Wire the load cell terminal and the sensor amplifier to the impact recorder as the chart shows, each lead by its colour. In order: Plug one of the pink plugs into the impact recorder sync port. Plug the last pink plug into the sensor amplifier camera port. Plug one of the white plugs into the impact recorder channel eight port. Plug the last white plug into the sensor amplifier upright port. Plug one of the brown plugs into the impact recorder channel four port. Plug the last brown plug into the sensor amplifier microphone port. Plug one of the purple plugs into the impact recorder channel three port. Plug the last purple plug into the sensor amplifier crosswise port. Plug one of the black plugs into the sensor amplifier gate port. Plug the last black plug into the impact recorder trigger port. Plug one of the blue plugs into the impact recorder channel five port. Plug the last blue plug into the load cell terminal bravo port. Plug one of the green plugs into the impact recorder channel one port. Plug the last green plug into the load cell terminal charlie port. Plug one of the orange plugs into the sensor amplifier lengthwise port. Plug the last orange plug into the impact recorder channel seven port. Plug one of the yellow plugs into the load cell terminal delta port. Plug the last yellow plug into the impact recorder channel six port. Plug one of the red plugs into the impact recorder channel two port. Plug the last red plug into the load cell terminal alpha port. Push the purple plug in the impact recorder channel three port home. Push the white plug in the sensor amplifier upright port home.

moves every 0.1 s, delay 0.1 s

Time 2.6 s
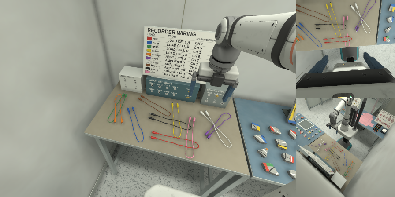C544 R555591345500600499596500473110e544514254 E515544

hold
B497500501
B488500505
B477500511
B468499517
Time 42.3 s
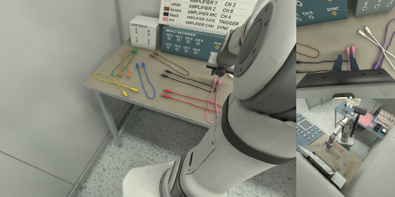C549 R581605376520587545591501458022e533513276 E490549

R503509504
hold
hold
hold
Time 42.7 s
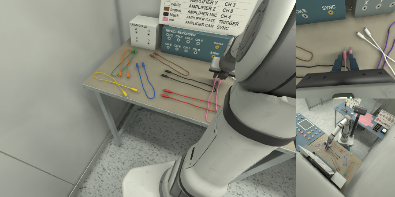C549 R583608378521587546591500459022e534513278 E490549

R504502509500500500495
R507505518500501500500
R509509525
R509511526500501500500
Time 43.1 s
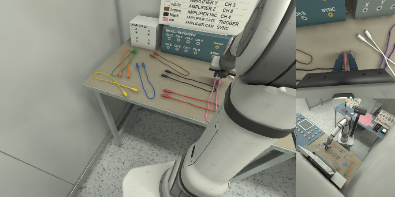C549 R585610383521587545591500458017e537514285 E490549

R506515517
R502517506
R498511495
R495505489
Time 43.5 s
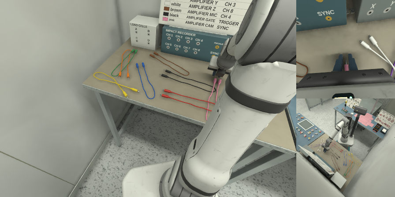C549 R587616389521587545590500457017e540515292 E490549

R493501485
R493501485
R494501486
R494501487
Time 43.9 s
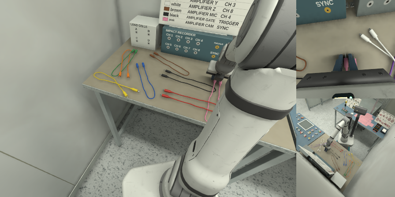C549 R584617383521586546590500457017e537514286 E490549

R496501492
hold
R500501499
hold
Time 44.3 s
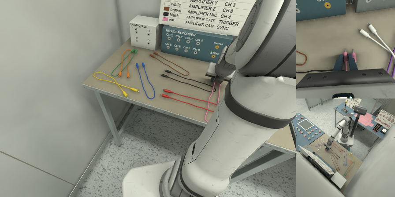C549 R583617380521586546590500457017e537514285 E490549

hold
hold
R500502500499501500483
hold
hold
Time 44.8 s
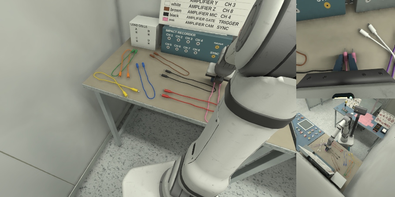C549 R583617380522587545590500457012e537514285 E490549

hold
hold
hold
R500493498
R499482497500499500500
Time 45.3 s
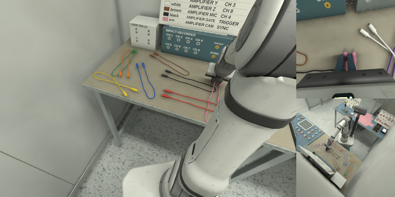C549 R583616380522587545590500457011e536513284 E490549

R497469504
R496465515501499499500
R497477536502498499500
R499493551503496499500
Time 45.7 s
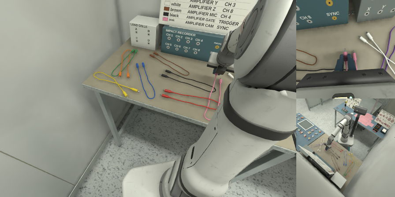C549 R582604387522586547591500458011e535513283 E490549

R504505553
R507509545
R508510532501499500500
R507508521
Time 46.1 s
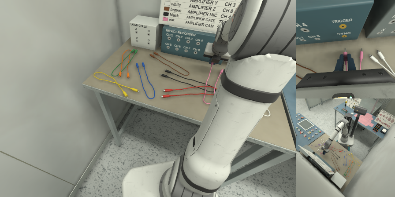C549 R584607406520585548592500461011e541517299 E490549

R504503510
R501501503
hold
hold
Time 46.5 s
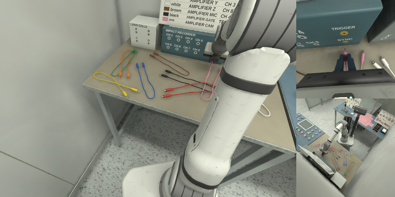C549 R585608409520585549592500461011e542518302 E490549

R503500504
R507500509
R507500511
R506499510501500500500
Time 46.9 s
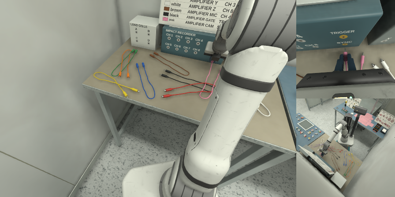C549 R587608412520585549592500462011e544519305 E490549

R504500509
R504500509
R504501509
R504502509
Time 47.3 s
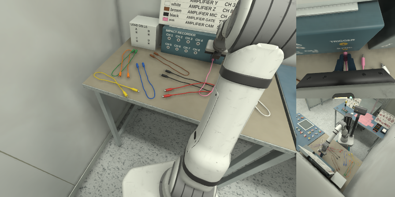C549 R589608416520585549592500462011e545520308 E490549

R504502509
R505502511
hold
hold
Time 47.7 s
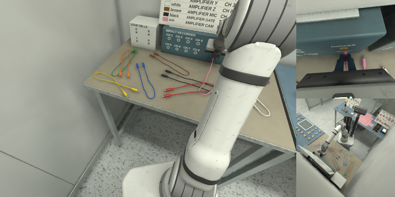C549 R589608417520585548592500462011e546521310 E490549

R502502503
R500501499
R500501498
hold
